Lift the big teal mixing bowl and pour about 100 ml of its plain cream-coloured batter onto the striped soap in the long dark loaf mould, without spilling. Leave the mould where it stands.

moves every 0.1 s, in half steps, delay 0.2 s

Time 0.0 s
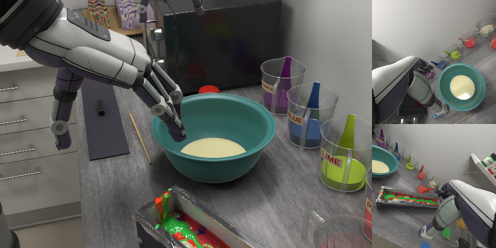C533 R479557347500600500597500525093t515490622i521603619m504605623r487605619l472601598e406569319 L489563458500600500403500476093t515510622i521397619m504395623r487394619l472398598e430539524

hold
R505504512500494498500t500504500i500497501m500496500r500496500l500498501 L498504506500504500500t500496500i500503501m500504500r500504500l500502501
R514514527500486498500t500507500i500494502m500493500r500493500l500495503 L499512516502512498500t500493500i500506502m500507500r500507500l500505503
R523524545500480498500t500510500i500491503m500490500r500490500l500493504 L502520526502518496500t500490500i500509503m500510500r500510500l500507504
R530530558500474496500t500510500i500490503m500489500r500490500l500494503 L502526534502524496500t500490500i500510503m500511500r500510500l500506503
R534534568502468494500t500511500i500489502m500489500r500490500l501493503 L500530538502528496500t500489500i500511502m500511500r500511500l501507503
R539540574501466492500t500511500i500489501m500489500r500489500l501492503 L501534542504532494500t500489500i500511501m500511500r500511500l501508503
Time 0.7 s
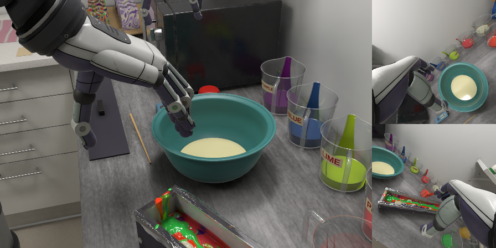C533 R484562356502600500592498539079t515500622i521594622m504595623r488595620l472595602e406568319 L490567463502600501401503489080t515500622i521406622m504405623r488405620l472405602e429544531

R539544576501464492500t500504500i500498500m500499500r500495500l500494502 L501538544504534494500t500496500i500502500m500501500r500505500l500506502
R539544578501462492500t501515499i500493501m500497500r500495500l500495502 L501540544502534496500t501485499i500507501m500503500r500504500l500505502
R541544576501462492500t500497500i500498500m500498500r500499500l500499500 L501540542502534496500t500503500i500502500m500502500r500501500l500501500
R539546576501462492500t500498500i500497500m500496500r500498500l500498501 L502542540504534494500t500502500i500503500m500504500r500502500l500502501
R539548574503462492500t500497500i500501500 L502544540504534494500t499503500i500499500
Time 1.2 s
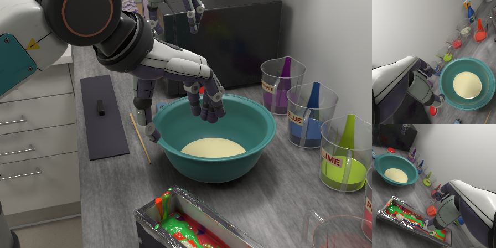C533 R495574377508600502573493568054t515515622i521583624m504586623r488585620l472586605e407553322 L490578475508600503402508521055t516485622i521417624m504414623r488415620l472414605e422556548

R539548572503462492500t500502500 L502544538504534494500e467536544
R537550572501462490500t500510499i500498500m500496499 L502544536502534494500t500490499i500502500m500504499e464532540
R534550570501462490500t501521497i499491500m500493499 L502546536502534496500t501479497i499509500m500507499e468534534
R532552568501462492500t500499500i500502499m500501500 L502548534504534496500t500501500i500498499m500499500e474540528
R532554566501462492500t500494501m500502501 L504548532504534494500t500506501m500498501e477538521
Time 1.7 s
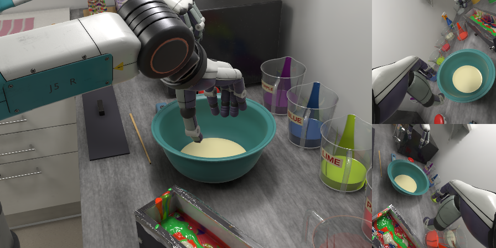C533 R506588397513599506543489590045t515520621i521580624m504580622r488584620l472585606e421542331 L491591485515599502415512552046t515480621i521420624m504420622r488416620l472415606e413566559

R530558564501462492500t499488501i500504499m500504500 L504552528504534494500t500512501i500496499m500496500
R526556563503462492500m500501500 L503550524502536494500
R522562557502462494500i500499500 L501558520504534496500i500501500m500499500
R521564553501462492500 L505558516504534494500t500501500
R517562547501466492500 L505556510504532494500
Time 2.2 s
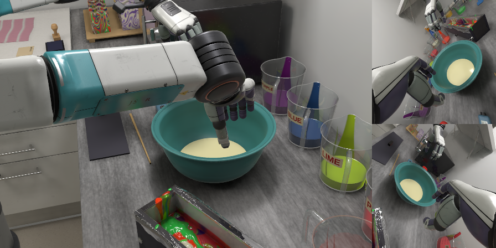C533 R514604414516598512507487599055t515512622i521583622m504583623r488584620l472585606e439547344 L493605492521598499438514577056t515488622i521417622m504417623r488416620l472415606e408577564

R510558537502470494500 L504552504502528496500
R506550528502476494500e532524534 L504544498502522496500
R501544518500480496500e524506533 L502540496502518496500
R499528508500488498500e513494523 L500526496502512498500
R498510502500496498500e504498508
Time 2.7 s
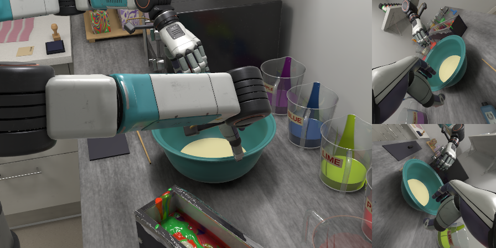C533 R517619424517597517480486597056t515512622i521583623m504583623r488584620l472585606e450554355 L494619493525597495459515590057t515488622i521417623m504417623r488416620l472415606e408585563

hold
R498498498500500500500
hold
L500500502
L500500500
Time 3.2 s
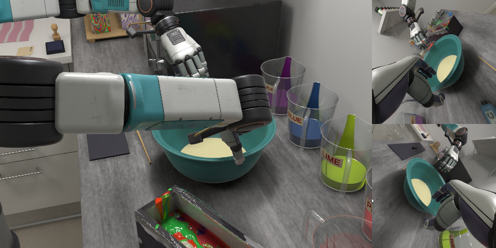C533 R517621424517597518477486596056t515512622i521583623m504583623r488584620l472585606e450553356 L494620493525597495461514591057t515488622i521417623m504417623r488416620l472415606e408586562

R498500502
hold
R498498500
hold
hold
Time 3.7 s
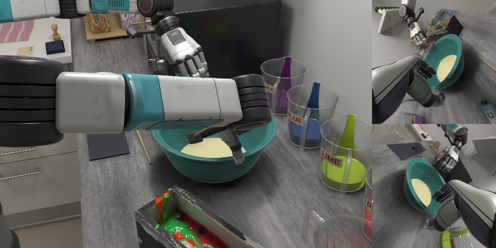C533 R517621424517597518478486596056t515512622i521583623m504583623r488584620l472585606e450553356 L494621493525597495461514591057t515488622i521417623m504417623r488416620l472415606e408586562

R496472496
R489444491500504500500
R477428479500508502500
R466426468500514504500
R457428457500518504500
R451432449500520504500
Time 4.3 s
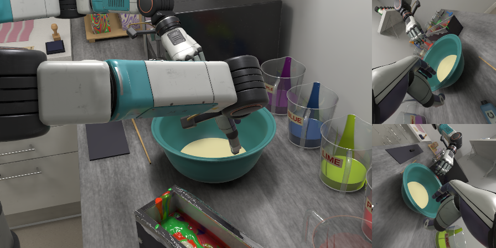C533 R513609421517597517482486597056t515512622i521583623m504583623r488584620l472585606e443547349 L494621493525597495461514591057t515488622i521417623m504417623r488416620l472415606e408586562

R444436443500522504500e424476439
R442442441498522504500e422488441
R444448443498522506500
R449458447500520506500
R457466457500518504500 L500498500
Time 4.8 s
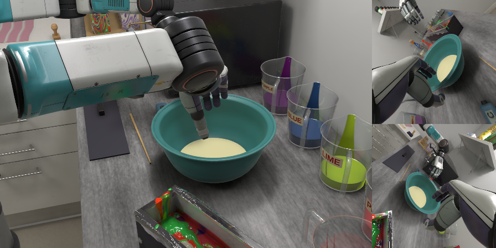C533 R499591406518598513503486599056t515512622i521583623m504583623r488584620l472585606e423543332 L494621493525597495461514591057t515488622i521417623m504417623r488416620l472415606e408586562

R466474464498514504500 L500498500
R481484479498508502500
hold
R500500502
L498500502
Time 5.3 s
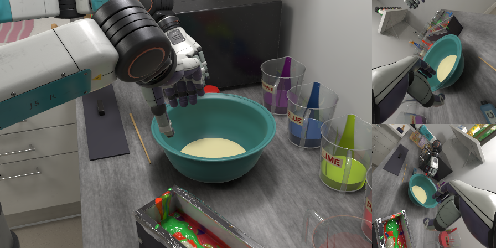C533 R490584397517598512516486598056t515512622i521583623m504583623r488584620l472585606e413549325 L494620493525597495461514591057t515488622i521417623m504417623r488416620l472415606e408586562

hold
R500500496
R503500486500502500500
R506500472502504498500 L500500498
R507502459502506496500e485524487
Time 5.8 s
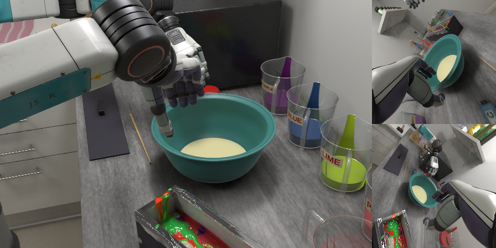C533 R490584396516598511516486598056t515512622i521583623m504583623r488584620l472585606e413550325 L494621493525597495461514591057t515488622i521417623m504417623r488416620l472415606e408586562

R511506449502508496500e481530485
R512508441504508496500e479542483
R512516435504508496500e479554483
R514524435504510496500e485562487
R514534439506508498500
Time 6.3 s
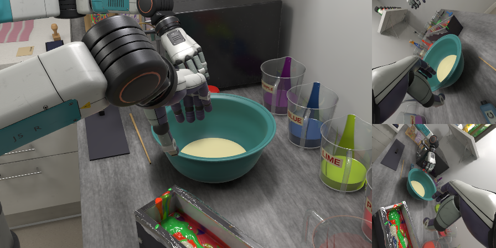C533 R493586383521597513522482596056t515512622i521583623m504583623r488584620l472585606e408561321 L494621493525597495461514591057t515488622i521417623m504417623r488416620l472415606e408586562

R515544447506506498500e498580498 Le500500500
R518554461506502500500e506586506
R521558481506498500500e521588517
R526562500506496502500e532584526
R529562522506492502500e542578535
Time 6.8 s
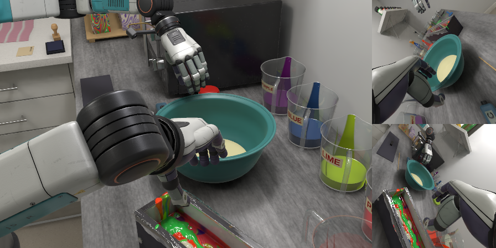C533 R498598370524595518526476593056t515512622i521583623m504583623r488584620l472585606e409583321 L494621492525597495461514591057t515488622i521417623m504417623r488416620l472415606e408586562

R533556542504486502500e553572547
R534548562502482502500e564564556
R535538578500480500500e568550562
R536528588498478500500e568538568
R532516594496476498500e570524570
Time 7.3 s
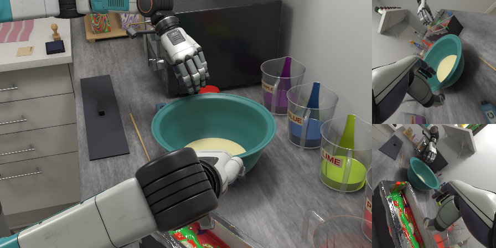C533 R507614381519595525515472595056t515512622i521583623m504583623r488584620l472585606e425602335 L494621492525597496461514591057t515488622i521417623m504417623r488416620l472415606e408586562

R528506596494476496500e566512570
R524496595492476495500e562502568
R520488589492478495500
R515484579492482495500
R512482565492484495500
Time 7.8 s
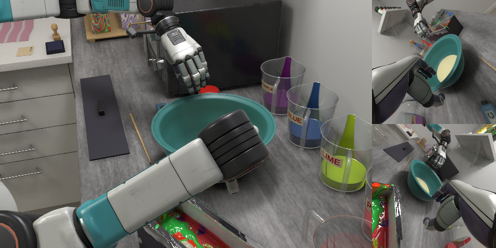C533 R516616409515596523490479597056t515512622i521583623m504583623r488584620l472585606e443605354 L494621493525597496461514591057t515488622i521417623m504417623r488416620l472415606e408586562

R507484552492486495500
R504486540494490494500
R502490526496494496500
hold
R500498502
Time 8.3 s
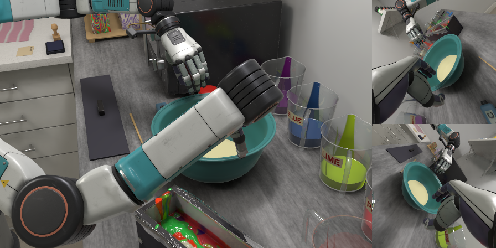C533 R518612422517597518478486597056t515512622i521583623m504583623r488584620l472585606e451602364 L494621493525597495461514591057t515488622i521417623m504417623r488416620l472415606e408586562

hold
hold
hold
R495540510t500503500i500494500m500497500r500497500l500497501 L504516496t500497500i500506500m500504500r500503500l500503501
R493582520t500504500i500493500m500495500r500496500l500495501 L509534489t500496500i500507500m500505500r500505500l500505501
R494592524t500504500i500493500m500495500r500496500 L511550485t500496500i500507500m500505500e507516490
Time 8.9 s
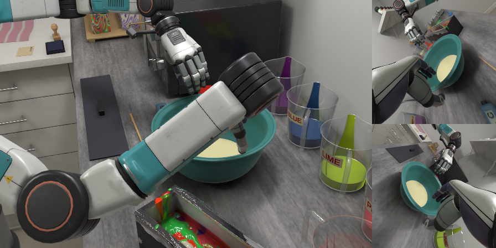C533 R518613423518597518478486597055t515512622i521583623m504583623r488584620l472585606e450603365 L494621493525597495461514591056t515488622i521417623m504417623r488416620l472415606e409587562

R495580522t500503500i500495500m500495500r500495500l500496501 L509556485i500505500m500505500r500505500l500504501
R493566520i500495500m500495500r500495500l500499500 L503554486t500498500i500505500m500505500r500505500l500501500
R495554514t500502500m500495500r500495500l501496501 L503548488t500498500m500505500r500505500l501504501
R497538510t500502500i500497500m500495500r500494500l501495501 L503538490t500497500i500503500m500505500r500506500l501505501
R497526508t500503500i500498500m500495500r500494500 L501526492t500497500i500502500m500505500r500506500
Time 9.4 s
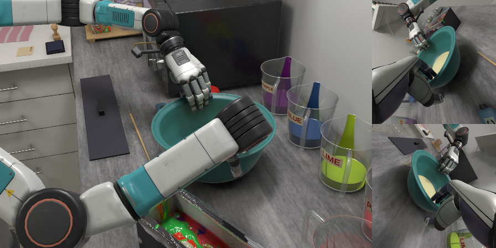C533 R516635429517597518478486597041t515517622i521573623m504575623r488576620l472579607e446613367 L497635489524597495461514591042t515483622i521427623m504425623r488424620l472421607e411593558

R498512504t500504500i500498500m500495500r500494500l500495500 L500512496t499496500i500502500m500505500r500506500l500505500
Rt500505500i500497500m500495500r500494500l500496500 Lt499495500i500503500m500505500r500506500l500504500
Rt500505500m500495500r500494500l500496500 Lt500495500m500505500r500506500l500504500
Rt500505500i500497500m500495500r500494500l500494500 Lt500495500i500502500m500505500r500506500l500506500
Rt500505500m500495500r500494500l500494500 Lt500495500i500502500m500505500r500506500l500506500
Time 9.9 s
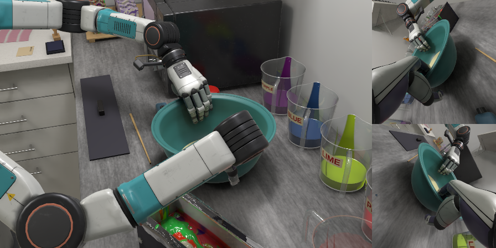C533 R516640430517597518478486597031t515522622i521569623m504567623r488567620l473571608e445614368 L497640487525597495461514591031t515478622i521431623m504433623r488433620l473429608e411595557

Rt500505500i500497500m500495500r500494500l500495500 Lt500495500i500502500m500505500r500506500l500505500
Rt500505500i500497500m500495500r500494500l500498500 Lt500495500i500503500m500505500r500501500l500505500
Rt500505500i500497500m500495500r500499499l500501500 Lt500495500m500505500l500499500
Rt500505500i500497500m500497500 Lt500495500i500503500m500501500r500500499
R500500498500500500500t500505500i500497500m500500499r500500499 Lt500495500i500503500
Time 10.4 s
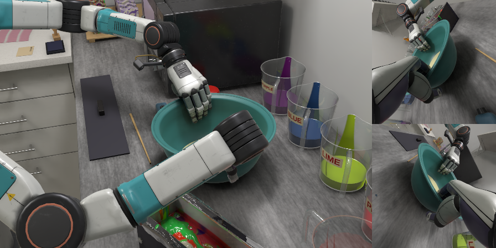C533 R516640431517597518478486596018t515529622i521565623m504560623r487560621l473565608e445614368 L497640487525597495461514591019t515470622i521435623m504440623r487438620l472436608e411595557

Rt500505500i500497500 Lt500495500i500503500m500500499
Rt500505500i500496499m500500499 Lt500495500i500503500
Rt500505500i500496499 Lt500495500i500504499
Rt500505500 Lt500495500i500504499
Rt499504500i500504501 Lt500496500
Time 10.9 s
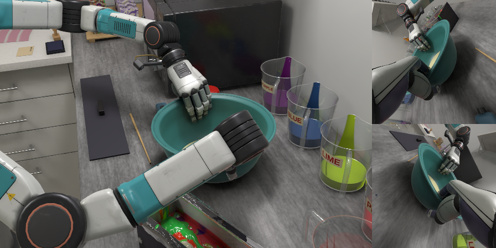C533 R516640430517597518477486596008t515537622i521560622m504560623r487561620l473567608e445614368 L497640487525597495461514591009t515463622i521439622m504439623r487438620l473433608e411595557

Rt499504500 Lt500496500i500496501
Rt500503498i500502500 Lt500497498i500498500m500502499
Rt502512494i500493499m500496499r500497499l500499500 Lt501487494i500504499m500505498r500503499l500501500
Rt504522487i499486496m500492497r500496499 Lt503477486i499513496m500509496r500504499
Rt504525485i499485495m501491496r501495498l500498500 Lt505472482i499516495m501511495r501506498l500502500
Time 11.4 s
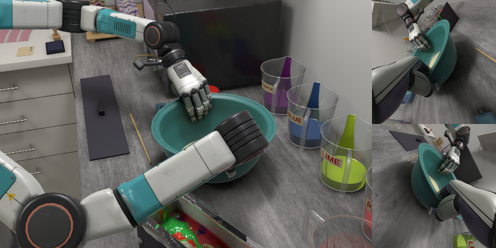C533 R516640430517597518477486596002t515544621i521561622m504560623r487561620l473567608e445614368 L497640487525597495461514591002t515456621i521440622m504439623r487438620l473433608e411595557

Rt504527483i499486495m501490495r501494498
Rl500498500 Ll500502500
R498494498l500498500 L500494500l500503500
R498488498l500497500 L500490500
R500480498 L500480500t504474483l500503500
R500470500 L498470500l500504500
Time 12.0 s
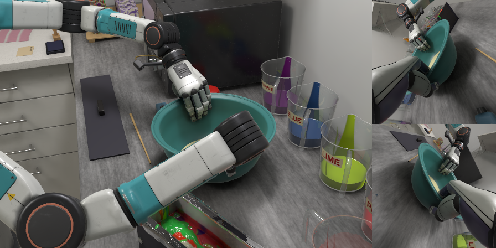C533 R516640430517597518477486596000t515545620i520558622m504559622r488560619l472565608e446614367 L497640487524597495462514591000t516454620i520442622m505440622r488439619l473435608e411594557

R498460500t504526484l501496500 L498462502
R498456500 L498456502t504474484l501506499
R500460498l501494499 L498456500l501507499
R500466498m500491496l501493499 L498466500
R500476498 L500478502l500504500
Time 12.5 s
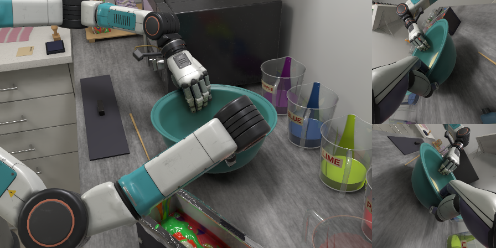C533 R516631430517597518477486596000t515545620i520558622m504559622r488560619l473564608e448611367 L497631487525597495462514591000t515455620i520442622m505440622r488439619l473436608e412590558

Rl500496500 L500488502
Le498492504
Ll501507499
R498496500l501493499
hold
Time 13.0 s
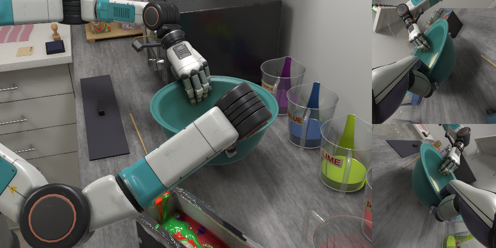C533 R516628430517597518477486596000t515545620i520558622m504559622r488560619l472564608e448610367 L497628487524597495462514591000t515455620i520442622m505441622r488439619l473436608e412588558

Ll500505499
R500484498t504526484l501495499 L498484500
R500458498 L498458500l500504500
R500432496 L498432500500498498500l501502500
R500418494l500497500 L498418496t505474484l501504500
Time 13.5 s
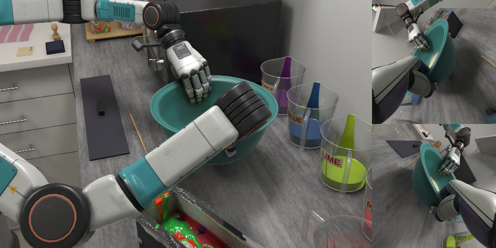C533 R516625430517597518476486596000t515545620i520558622m504559622r488560619l473564608e449608367 L497625487524597495462514591000t515455620i520442622m505441622r488439619l473436608e412587558

R503414482502502498500 L503412486l500507499
R508414465 L508414467e525452482
R512428443502502496500t504525485l501493499 L511428445502498494500
R515448421505502490500 L513448425505498488500l500504499
R514466411507502482500 L515466415507498480500
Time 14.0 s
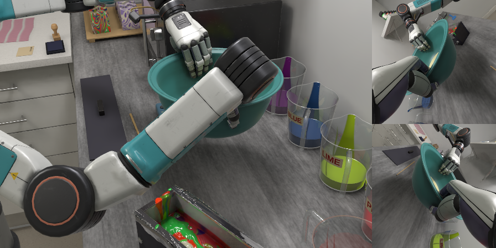C533 R518604425519597519476486596000t515545620i520558622m504559622r488560619l472564608e453598366 L499604482526597496462514591000t516455620i520442622m505441622r488439619l473437608e418576555

R514478409508502473500l500495499 L515478413508498473500
R513486415510502471500 L511486417508498471500l500502500
R513490421510502471500l500496500 L509490423508498469500e526484464
R513494425510502471500t503525485l501498500e463508454 L509492427508498469500e526490462
R511496427510502471500l501496500 L510498429510498469500t504475485l499504500e524502460
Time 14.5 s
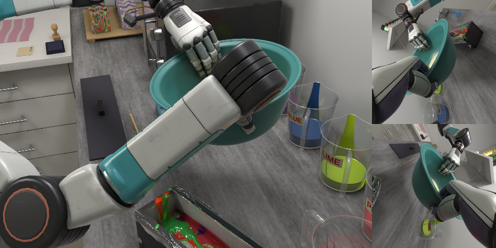C533 R522597403538589526473484595000t515545620i520558622m504559622r488560619l473563608e446598354 L504597459545589503465515593000t516455620i520442622m505441622r488439619l473436608e427571543

R510498429510502471500l500493499 L510500431510498469500
R510502431510502471500 L508502435508498469500l500505499
R510504435510502469500 L508506437508498469500l500507499
R510506437510502471500l500496499 L510508439508498469500
R510508437510502473500 L508508439508500469500l500503500
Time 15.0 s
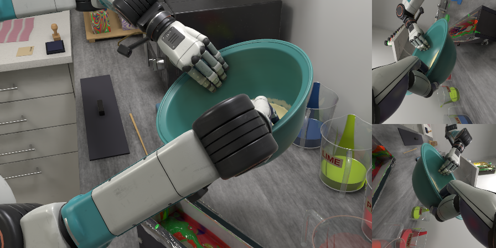C533 R527597384561572533468484593000t515545620i520558622m504559622r488560619l473563608e437601345 L508596441568573510469516594000t516455620i520442622m505441622r488439619l473436608e434574531

R510508441510502473500 L508508443508500471500
R509506447510502475500l500498500 L509506449508498473500l500505499
R509504455509502477500 L507504455506498476500m499509496l499507499
R508502463507502482500 L504504466505498480500
R504502472505502488500t503524486l500496500 L502504476503500484500l499503500
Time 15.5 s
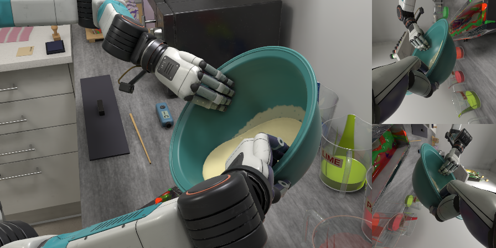C533 R530598368577551539464484592000t515545620i520558622m504559622r488560619l473564608e433605343 L512597425584552516473515595000t516455620i520442622m505441622r488439619l473437608e438580517

R501500482503502492500 L501502484501500490500e503508484
R500498492i501486496m501490496l500494499 Le502502494
Ll499506499
L498498504498498498500
Rt503525486i499488496l499497500
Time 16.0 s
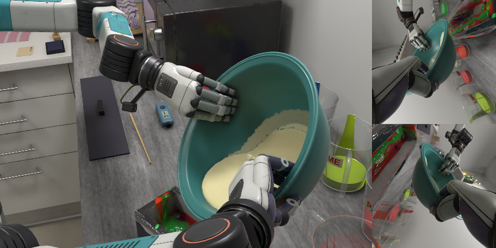C533 R532599363581543540463485592000t515545620i521558622m504559622r488560619l473563608e432606343 L513598420588544517475514596000t515455620i520442622m503441622r488439619l473436608e439581513

Lt505476486l499504499
hold
Rl499494499 Ll499503500
Ll499502500
hold
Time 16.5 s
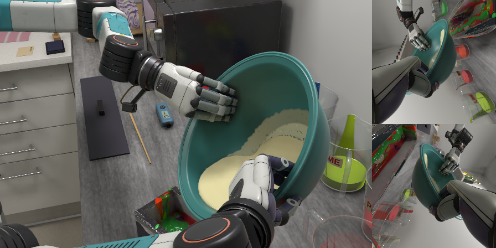C533 R532599363581543540463485592000t516545620i522558622m505558623r488559619l473563608e432606343 L513598420589543517474514596000t515455620i520442622m503441622r488439619l473436608e439582513

Rr500496499l499497500 Lr500505498l499505499
hold
Ll498503500
Rl499494499
hold
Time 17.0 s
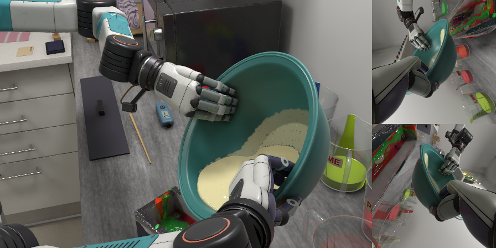C533 R532599363581543540463485592000t516545620i522558622m505558623r488559619l473563608e432606343 L513598420589543517474515596000t515455620i520442622m503441622r488439619l473436608e439582513

hold
Rr500495498l499497500 Li500514495m501510496r500504499l499505499
hold
hold
Rl500494499 Lt504475486r500505498l498502500
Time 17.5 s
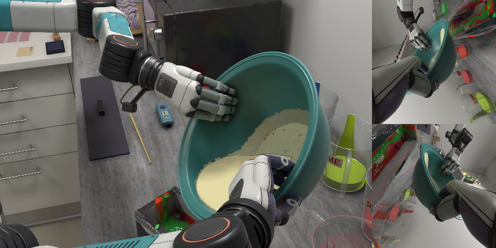C533 R532599363581543540463485592000t516545621i522558622m505558623r487559619l473563608e432606343 L513598420589543517474515596000t515455620i520443622m503441623r487439619l473436608e439582513

hold
hold
Rr500496499l499496500
hold
hold
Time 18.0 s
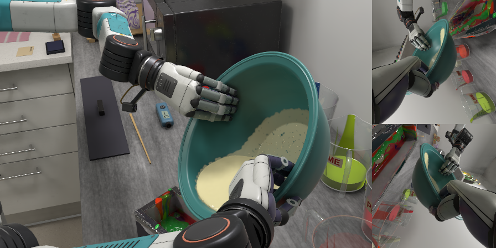C533 R532599363581543540463485592000t516545621i522558622m505558622r487559619l474562608e432606343 L513598420589543517474515596000t515455621i521443622m503441623r487439619l473436608e439582513

Rt502525486r501495498l499494499
hold
R498496498502500500500 L498500502500500498500
R496496498504502496500l499497500 L496500502502500494500
R494496498505502490500 L494502502501498490500
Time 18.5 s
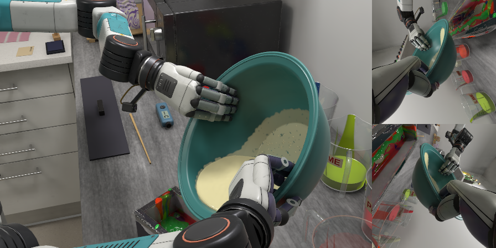C533 R532599363581543540463485592000t516545621i522558622m505558622r488559619l473562608e432606343 L513598420589543517475514596000t515455621i521443622m503441623r487439619l473436608e439582513

R492498497505500488500 L492502500503498486500
R492498495507500486500l499494499 L492500499503500484500
R490498497507502486500 L490500499503500484500r501504499l498504500
R490498497507502486500 L488500501505498484500
R488496497507500486500l499497500 L488498501505498484500
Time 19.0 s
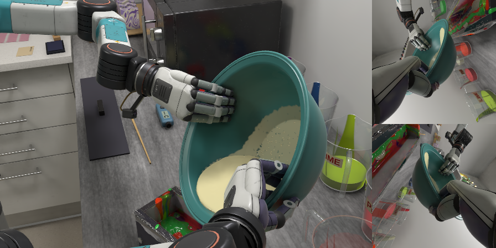C533 R530598362586531541462486591000t516545621i522558622m505558622r488559619l473562608e429611343 L512598419593532518477514596000t515455621i521443622m503441623r487439619l472436608e438585513

R490494497505500488500 L488498499503500486500l498506499
R490496497505500490500 L488498499501500488500
R490496497505500492500l500494499 L490498501501498490500
R492498499504500494500 L492500502501498492500r500505499l498504500
R494496498 L494498502500500494500
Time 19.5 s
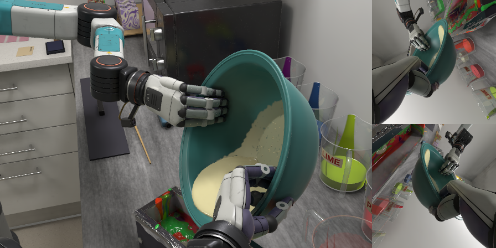C533 R528598361589518542460487591000t516545621i522558622m505558622r488559619l473562608e426615344 L509597418596519519478512597000t515455621i521443622m503441623r487439619l472437608e438588512

R496496498504500498500l499496500 L494498502500500494500
R496496498504500498500 Lt505476486r501506498l498507499
R496498498502500498500 L496500502
Rl499494499 L496498502498498498500e500498500
L496498504t504475486l498504499
